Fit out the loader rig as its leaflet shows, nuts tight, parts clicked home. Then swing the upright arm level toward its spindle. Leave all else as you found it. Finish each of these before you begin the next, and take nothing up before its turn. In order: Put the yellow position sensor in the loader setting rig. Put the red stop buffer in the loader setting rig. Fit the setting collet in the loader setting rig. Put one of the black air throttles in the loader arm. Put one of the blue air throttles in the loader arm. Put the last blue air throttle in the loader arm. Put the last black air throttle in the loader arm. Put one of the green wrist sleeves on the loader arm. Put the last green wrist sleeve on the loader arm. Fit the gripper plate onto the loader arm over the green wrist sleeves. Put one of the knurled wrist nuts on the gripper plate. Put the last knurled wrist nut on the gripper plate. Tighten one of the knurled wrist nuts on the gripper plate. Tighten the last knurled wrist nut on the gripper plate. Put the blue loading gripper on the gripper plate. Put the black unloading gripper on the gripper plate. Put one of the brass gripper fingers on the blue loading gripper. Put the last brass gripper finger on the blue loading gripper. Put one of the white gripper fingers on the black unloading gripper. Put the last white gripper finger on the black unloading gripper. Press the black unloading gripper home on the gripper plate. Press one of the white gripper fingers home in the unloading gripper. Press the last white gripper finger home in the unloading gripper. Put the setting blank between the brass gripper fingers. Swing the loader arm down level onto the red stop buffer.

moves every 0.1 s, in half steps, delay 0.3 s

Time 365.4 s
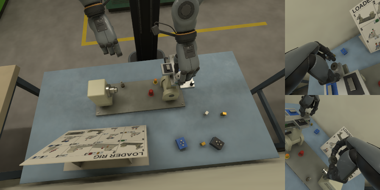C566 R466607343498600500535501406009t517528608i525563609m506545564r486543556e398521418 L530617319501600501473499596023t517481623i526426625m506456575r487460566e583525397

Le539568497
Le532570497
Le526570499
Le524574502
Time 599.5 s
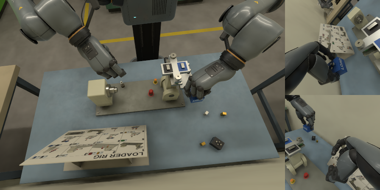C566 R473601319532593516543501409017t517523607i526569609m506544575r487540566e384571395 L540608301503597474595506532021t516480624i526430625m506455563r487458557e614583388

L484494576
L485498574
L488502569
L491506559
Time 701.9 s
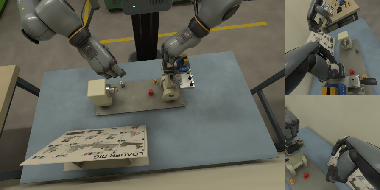C566 R473601319532593516542501409017t517523607i526569609m506544575r487540566e392574400 L520608333495600507588501547003t516468623i524442625m506455563r486457556e604587401

hold
Lt506485496
hold
L499496502
hold
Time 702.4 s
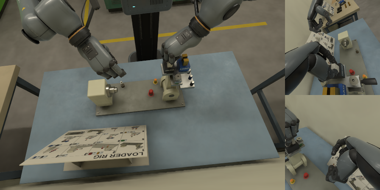C566 R473601319532593516542501409017t517523607i526569609m506544575r487540566e392574400 L520607333495600507588501547003t516468623i524442625m506455563r486457556e604587401

hold
L502500501
hold
hold
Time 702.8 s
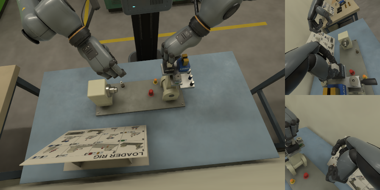C566 R473601319532593516542501409017t517523607i526569609m506544575r487540566e392574400 L520607333495600507588501547003t517468623i524442625m506455563r486457556e604587401

hold
hold
hold
L501500503t503485495
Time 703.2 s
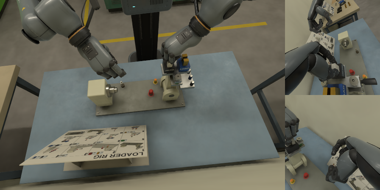C566 R473601319532593516542501409017t517523607i526569609m506544575r487540566e392574400 L520607333495600507588501547003t518468623i524442625m506455563r486457556e604587401

hold
hold
L500498500
hold
L500496500
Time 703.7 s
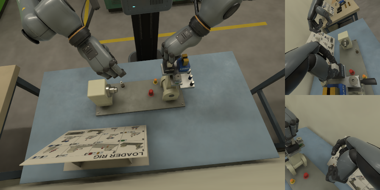C566 R473601319532593516542501409017t517523607i526569609m506544575r487540566e392574400 L520607333495600507588501547003t517468623i524442625m506455563r486457556e604587401

L500492500
L500490500
L499492502
L499494502
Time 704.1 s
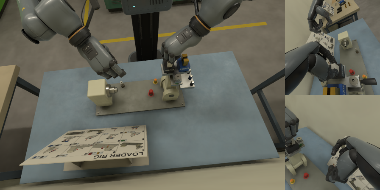C566 R473601319532593516542501409017t517523607i526569609m506544575r487540566e392574400 L520607333495600507588501547003t517468623i524442625m506455563r486457556e604587401

L500496500
hold
hold
hold
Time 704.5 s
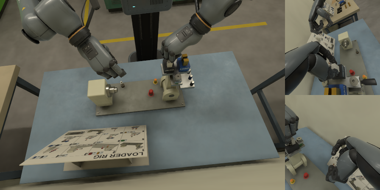C566 R473601319532593516542501409017t517523607i526569609m506544575r487540566e392574400 L520605333495600507588501547003t517468623i524442625m506455563r486457556e604586401

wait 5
L500502500
hold
L500504500
L500504500
L500504500
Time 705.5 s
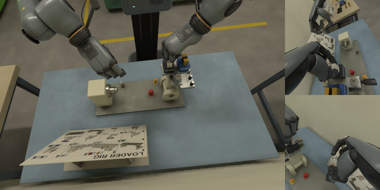C566 R473601319532593516542501409017t517523607i526569609m506544575r487540566e392574400 L520605333495600507588501547003t517468623i524442625m506455563r486457556e604586401

L500504500
hold
L500504500
hold
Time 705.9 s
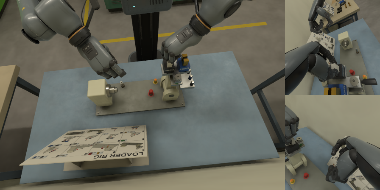C566 R473601319532593516542501409017t517523607i526569609m506544575r487540566e392574400 L520606333495600507588501547003t517468623i524442625m506455563r486457556e604587401

L499504502
hold
L502504501
L500504500
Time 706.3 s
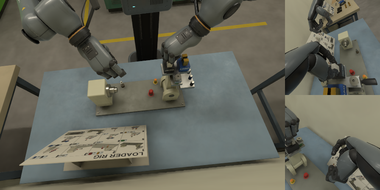C566 R473601319532593516542501409017t517523607i526569609m506544575r487540566e392574400 L520607333495600507588501547003t517468623i524442625m506455563r486457556e604587401

L500504500
L500504500
L500506500
L500506500
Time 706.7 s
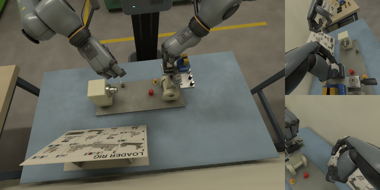C566 R473601319532593516542501409017t517523607i526569609m506544575r487540566e392574400 L520608333495600507588501547003t517468623i524442625m506455563r486457556e604587401

L501508498
L501508498
L501508498
L502510501
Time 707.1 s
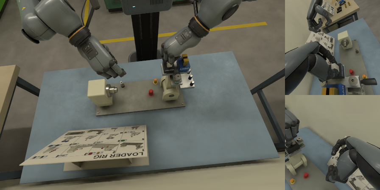C566 R473601319532594516542501409017t517523607i526569609m506544575r487540566e392574400 L520608333495600507588501547003t517468623i524442625m506455563r486457556e604588401

L502512501
hold
L501500498500500500500
L500500500
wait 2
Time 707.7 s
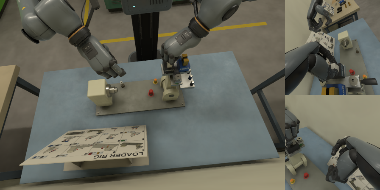C566 R473601319532593516542501409017t517523607i526569609m506544575r487540566e392574400 L520608333494600507588502547003t517468623i524442625m506455563r486457556e604588401

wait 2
Lt503486496i499513495
L502502501t501493498i499507498
Lt500501500i500501500
Li500499500
Lt500502500i500499500
Lt500502500i500498499
Lt500503500i500497499
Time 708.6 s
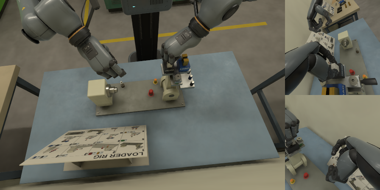C566 R473601319532593516542501409017t517523607i526569609m506544575r487540566e392574400 L520608333494600507588502547005t516469623i525441625m506455563r486457556e604588401

Lt501509500i501489499m500501505r500502504
Lt501507500i501490500m500500506r500501505
Lm500499507r500501505
Li500499500m500500506r500501506
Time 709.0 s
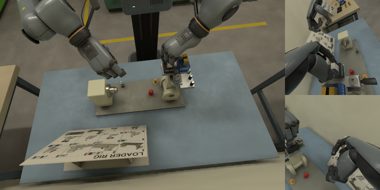C566 R473601319532593516542501409017t517523607i526569609m506544575r487540566e392574400 L520608333494600507588502547009t516472623i525437624m506455563r486457556e604588401

Lm500501505
Lr500501504
Lm500500502
hold
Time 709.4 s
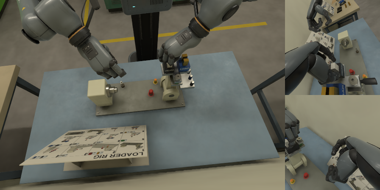C566 R473601319532593516542501409017t517523607i526569609m506544575r487540566e392574400 L520608333494600507588502547019t517478623i526429624m506456572r487459564e604588401

hold
Rt500499502i500502503m500500501
Rt500493509i501510511m500501513
Rt499480515i502523515m500512533
Rt500474513i503530510m500542545
Rt500472505i502524503m500555533
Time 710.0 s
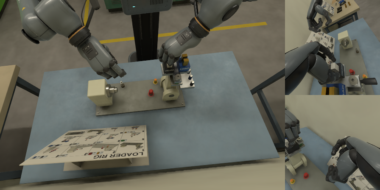C566 R473601319532593516542501409021t517521611i526573614m506544579r487540566e392574400 L520608333494600507588502547019t517478623i526429624m506456575r487460566e604588401

Rm500548514
Ri500504499m500526501
Rm500511500
Ri500498501m500499500
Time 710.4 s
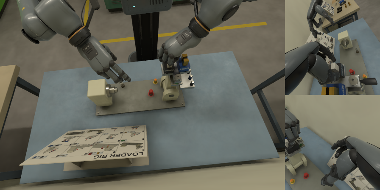C566 R473601319532593516542501409094t517490623i529605624m506596625r487540566e392574400 L520608333494600507588502547019t517478623i526429624m506456575r487460566e604588401

Rt500505501i499490501m500491500 L500498500
Rt500511502i499485501m500488500 L500494500
Rt500513501i499487500m500488500 L499486502
Rt500511501i499491500m500489500 L499478502
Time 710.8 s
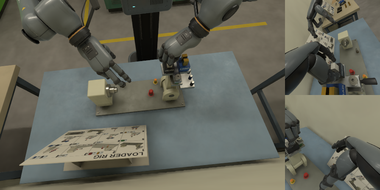C566 R473601319532593516542501409096t517488622i529602625m506602624r487540566e392574400 L520608333494600507588502547019t517478623i526429624m506456575r487460566e604588401

Rm500495500 L502472501
Rm500496500 L505470499
R503498502t500503498 L519472499499502497500
R510496503498502503500t500497500i500498500m500497500 L539478500498504496500
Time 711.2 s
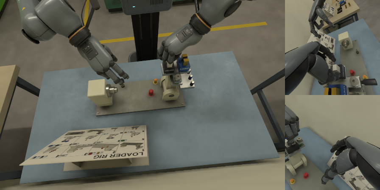C566 R473601319532593516542501409068t517503625i527587625m506588624r487540566e392574400 L520604333494600507588502547019t517478623i526429624m506456575r487460566e604586401

R523494509498506508500t500503501i500496500m500496500r500500498 L560482496495504497500
R540492514497512512500t500503500i500500499m500500501r500500501 L579484495494506494500
R553488519495516516500t500503500i500501500m500499500r500500501 L588486495494506494500e525492528
R560486521493518519500t500505499i500499500m500498499r500500498 L588488495494506494500
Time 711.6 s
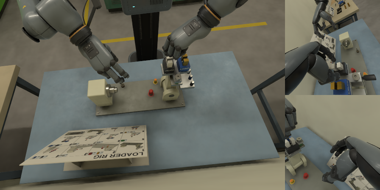C566 R475601320530594514541501409066t517503624i527585625m506585624r487540566e392573399 L528599333496600505589501545019t517478623i526429624m506456575r487460566e606585403

R563484523492518521500t500498499i500501500m500501499r500499500 L586494494496506495500
R565486524492518521500i500501500m500501500r500500501 L582502494498508496500
R563490523493518519500t500499500m500503501 L580508493
R564492521494516518500 L577512494498504499500
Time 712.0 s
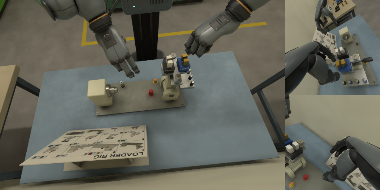C566 R487598324518598507528502404060t517508624i527584625m506584624r487540565e400565395 L547597331500600500591499541019t517478623i526429624m506456575r487460566e611584409

R563498518496512514500t500502500 L572514495500506500500e512500519
R564506516497510512500e565472480 L568514495
R563510515498508511500 L553510496501502498500
R564512514498508508500 L534506497501502498500
